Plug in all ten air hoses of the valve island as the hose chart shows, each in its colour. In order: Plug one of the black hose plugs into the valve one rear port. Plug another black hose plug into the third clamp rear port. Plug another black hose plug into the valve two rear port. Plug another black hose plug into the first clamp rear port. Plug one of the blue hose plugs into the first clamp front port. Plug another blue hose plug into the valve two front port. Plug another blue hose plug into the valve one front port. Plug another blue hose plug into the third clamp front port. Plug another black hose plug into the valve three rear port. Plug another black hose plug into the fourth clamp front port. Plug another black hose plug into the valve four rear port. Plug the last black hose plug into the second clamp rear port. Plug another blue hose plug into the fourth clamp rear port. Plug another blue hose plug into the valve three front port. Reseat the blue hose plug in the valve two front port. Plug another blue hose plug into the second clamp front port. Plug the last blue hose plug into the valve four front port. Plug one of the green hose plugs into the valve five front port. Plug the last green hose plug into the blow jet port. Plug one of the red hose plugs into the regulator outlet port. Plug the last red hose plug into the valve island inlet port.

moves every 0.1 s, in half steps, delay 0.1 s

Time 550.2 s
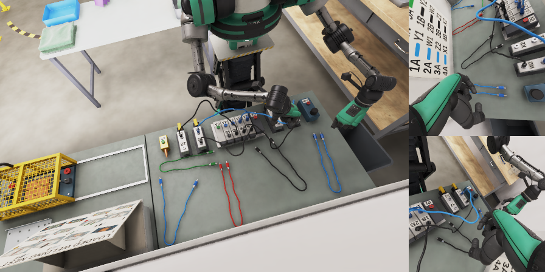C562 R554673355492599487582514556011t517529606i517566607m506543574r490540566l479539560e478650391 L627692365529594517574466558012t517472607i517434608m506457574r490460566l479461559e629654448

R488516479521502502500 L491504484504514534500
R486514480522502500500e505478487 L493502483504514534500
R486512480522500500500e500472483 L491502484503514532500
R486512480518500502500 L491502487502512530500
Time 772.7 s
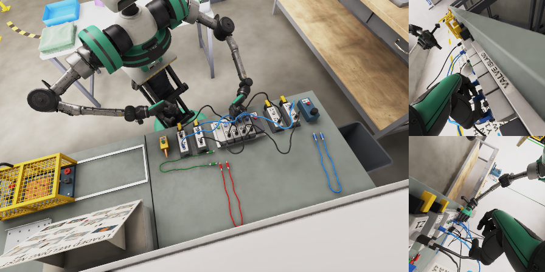C562 R442700387587526459543500590012t517528607i517566608m506543574r490540566l479539559e317645378 L524725392530514406595500530003t518467606i518441608m506457572r490460564l479461558e506675512

Lt501493497i501506497m500500497r500499498l500499498
hold
Lt501492496i502508496m500500498r500499498l500499498
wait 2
Lt500490495i501509495m500499499r500500498
hold
L502502499t500489495i501510495m500499498l501500499
L502506499t501488494i502511494r500499499
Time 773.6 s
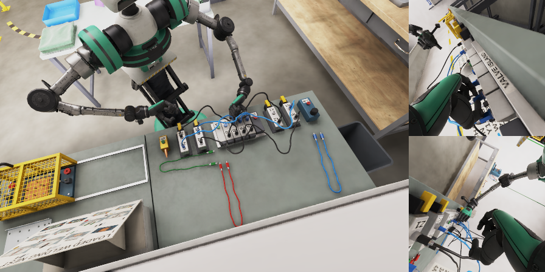C562 R442700387587526459543500590012t517528607i517566608m506543574r490540566l479539559e317645378 L524725392530514406595500530004t518467606i518441608m506456567r490459560l478460554e506675512

L500512500
L500516500t502487493i503512493m500500499r500499499l500499499
L500518500
L502518499t503486492i502513492m500500499r500500499
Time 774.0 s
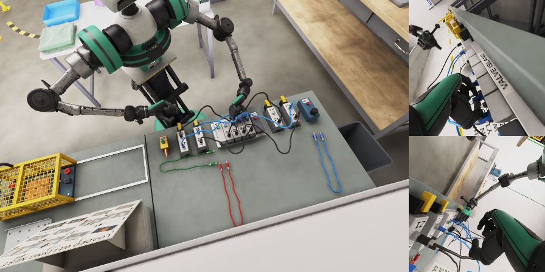C562 R442700388587526459543500590012t517528607i517566608m506543574r490540566l479539559e317645378 L523726392529513405595501530003t516466606i522442608m506455566r490458559l479459553e505676511

L503520501
L504522499t504486493i499514491m500500499r500500499l500500499
L504524499
L504522499t503485492i499515490m500500498r500499498l500500499
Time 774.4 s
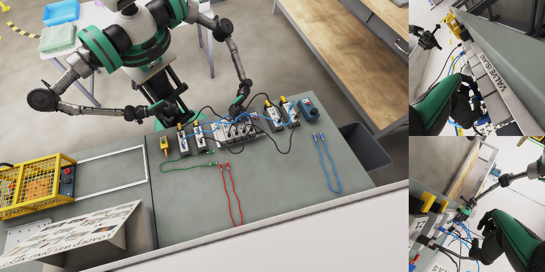C562 R442700388587526459543500590012t517528607i517566608m506543574r490540566l479539559e317645378 L523727392529513405596501530003t516466606i518441608m506455565r490458558l478459552e505676510

L503516498i504517489l500500499
L502516499
L502520499
hold
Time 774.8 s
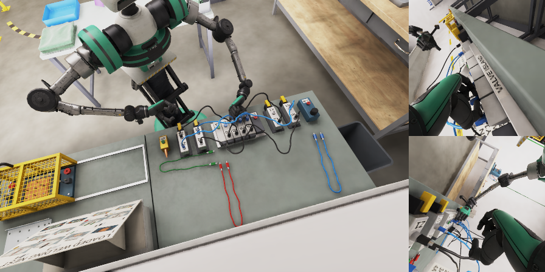C562 R442699388587526459543500590012t517528607i517566608m506543574r490540566l479539559e317645378 L523728392529513405595501530003t515466606i518441608m506455563r490457556l478459552e505677510

hold
L503512498t503489494i502511494
L503508498t501497499i501503499
L503502498t500501500i500499500
L503494498t500502500i500498500
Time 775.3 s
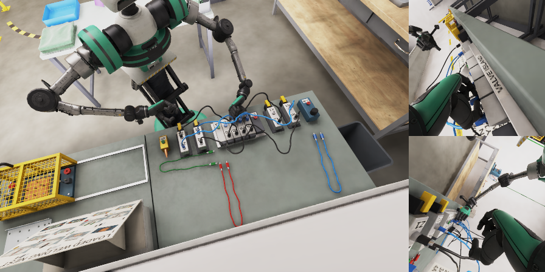C562 R442700387587526459543500590012t517528607i517566608m506543574r490540566l479539559e317645378 L523728392529514405595501530003t515466606i518441608m506455563r490457556l478459552e505676511

L503486498
L502478499
L501474497
L499474498t499502500
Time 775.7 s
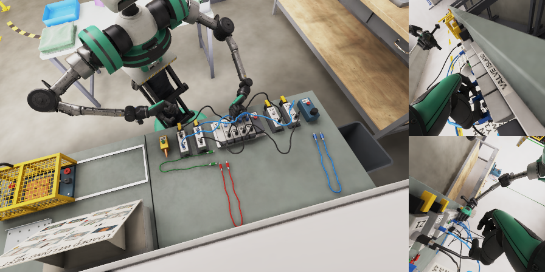C562 R442700387587526459543500590012t517528607i517566608m506543574r490540566l479539559e317645378 L524724392530514406595500530005t516467606i518440608m506455563r490457556l478459552e506675512

L500480500t499502500
L500484500t500501500
Lt501499500i500499500m500501504r500502502l500501502
L500496500m500501507r500501504l500501504
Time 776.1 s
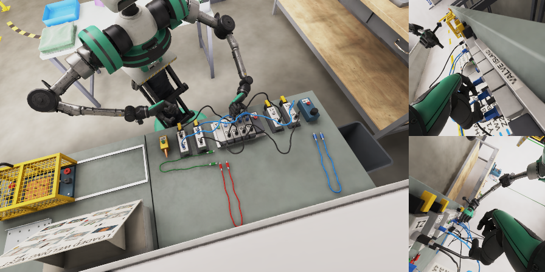C562 R442700387587526459543500590012t517528607i517566608m506543574r490540566l479539559e317645378 L524721392530514406595500530006t515468606i518439608m506456564r490458557l478459552e507673513

Lt502499501m500501507l500501503
Lm500500506r500501506l501502503
Lt501500500m500500504l501502503
Lr500501505l501501503
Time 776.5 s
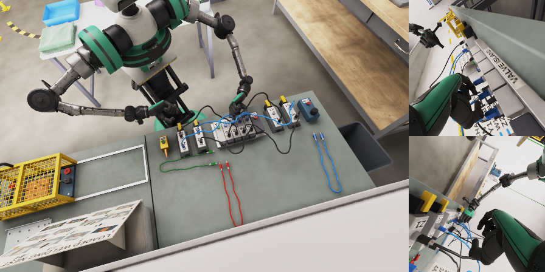C562 R442700387587526459543500590012t517528607i517566608m506543574r490540566l479539559e317645378 L524721392530514406595500530005t517467607i518438608m506457572r490460563l479461556e507673513

Lm500500502r500500502
Lt501499499i500501499r500500502l500499502
L501500497t501496499i501504498m500499500r499500500l500499501
L502500496t500499500i500501500m500500501r500500501l500500501
L503500493t500497499i500503499m500500499r500500499
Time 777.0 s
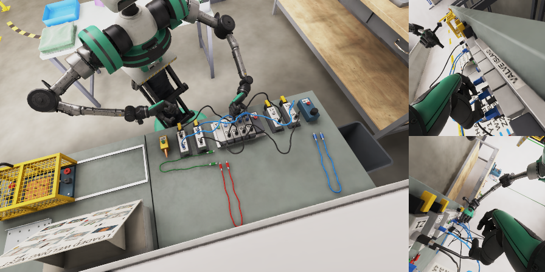C562 R442700387587526459543500590012t517528607i517566608m506543574r490540566l479539559e317645378 L524721392530514406595500530002t518466606i519440607m506456574r490460566l479461559e507673513

L501500494t500494498i500506498m500500497r500500497l500500497
L501500494t500500501i500500501m500500501r500500501l500500501
Lt500501500i500501500m500500501r500500501l500500501
Lt500503502i500497502m500500502r500500502
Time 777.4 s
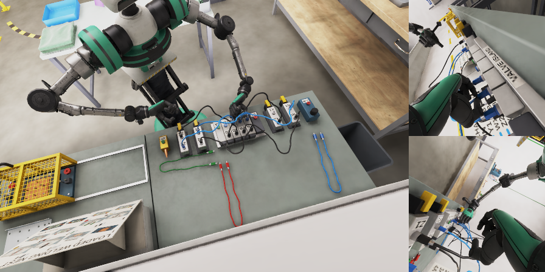C562 R442700387587526459543500590012t517528607i517566608m506543574r490540566l479539559e317645378 L524721391530514406595500530000t518463605i519442607m506457573r490460565l479461558e507673512

Lt500502501
Lt500501501i500499501
hold
Lt500497500i500503500
Lt500495500i500505500
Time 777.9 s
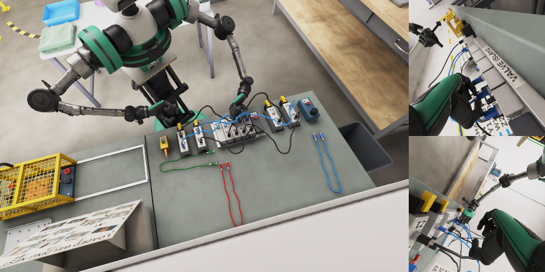C562 R442700387587526459543500590012t517528607i517566608m506543574r490540566l479539559e317645378 L524721391530514406595500530002t518465606i519441608m506457574r490460566l478461559e507673512

Li500506500
Lt500499499i500503498
Lt501493496i502508495m500500498r500500498l501500498
Lt502487492i503513491m500500497r500500497
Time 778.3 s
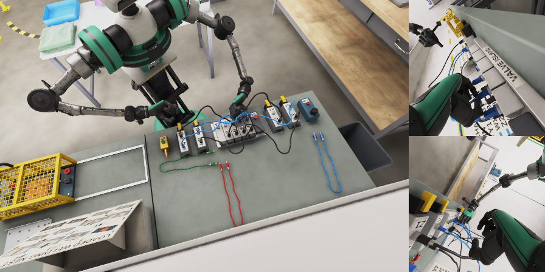C562 R442700387587526459543500590012t517528607i517566608m506543574r490540566l479539559e317645378 L524721391530514406595500530000t517463607i518444609m506457574r490460566l478461559e507673512

Lt502486491i503514491m500500497l501500497
Lt501488493i502512493m500500497r500500497l501500497
Lt501493496i502507496m500500497r500500497
Li501507496m500500497l500500498
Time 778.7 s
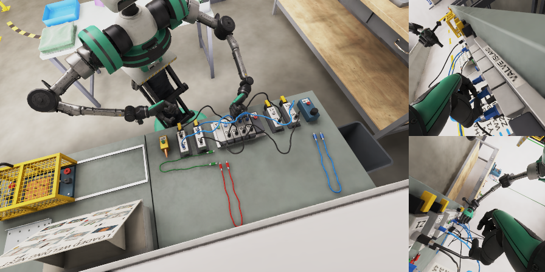C562 R442700387587526459543500590012t517528607i517566608m506543574r490540566l479539559e317645378 L524721390530514406595500530000t518462606i520445608m507457570r490460562l479461556e507673512

Lt501492496i501508496m500500497r500500497l500500498
Lt501490495i501510495m500500497l500500498
Lt501493496i501507496m500500497r500499497l500499498
Lt501491495i500509495m500500497l500499498
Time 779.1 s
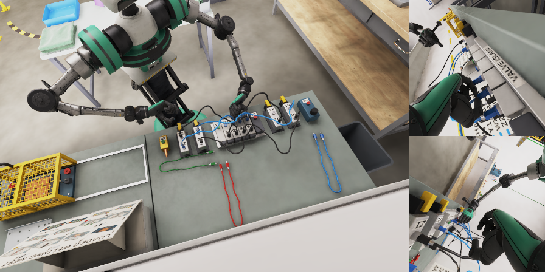C562 R442700387587526459543500590012t517528607i517566608m506543574r490540566l479539559e317645378 L524721391530514405595501530000t518462606i521445608m507457566r490460559l479461553e507673512

Lt501489494i500511494m500499498r500499498
Lt501487493i501512492m500499498r500499498l500499499
Lt501486491i502514491l500499499
Lt502487493i503512493m500499499r499499499
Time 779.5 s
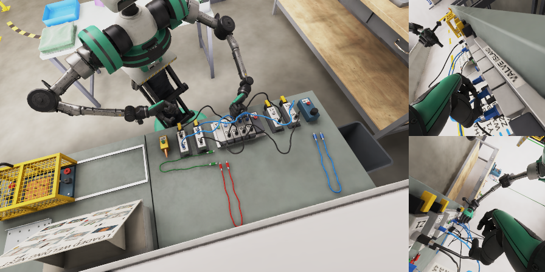C562 R442700387587526459543500590012t517528607i517566608m506543574r490540566l479539559e317645378 L524721391530514406595500530000t518462606i519445608m507456563r490459557l479459551e507673512

L500504500t502485491i503514491r499498499l500499499
L502510499t502484490i503516490
L503514501t502485491i503514491
L501518502t503484490i504516490
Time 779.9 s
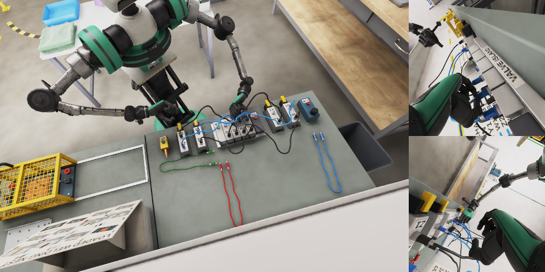C562 R442700387587526459543500590012t517528607i517566608m506543574r490540566l479539559e317645378 L524721390529513405595501530000t517462606i519445608m507455563r490457556l478458551e507674511

L501522502i503516490
L503524501
hold
L504526502
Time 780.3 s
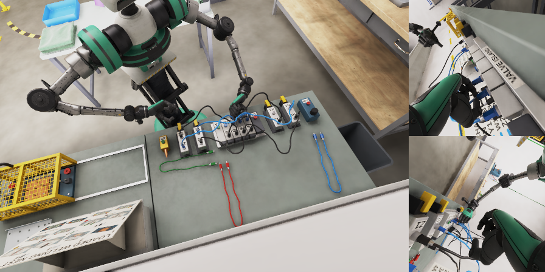C562 R442699388587526459543500590012t517528607i517566608m506543574r490540566l479539559e317645378 L524722390529513405595501530000t516462606i519445608m507455563r490457556l478458551e506674511

hold
L502528503
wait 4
L502524503
L502518503
L503512501
L503508501
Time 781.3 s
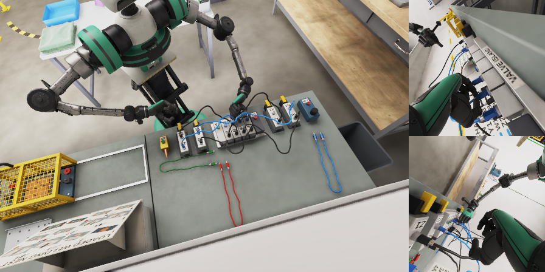C562 R442700387587526459543500590012t517528607i517566608m506543574r490540566l479539559e317645378 L524721390530513405595501530000t517462606i519445608m507455563r490457556l478458551e506674511

L503502501
L503496501
L503490501
L503486501
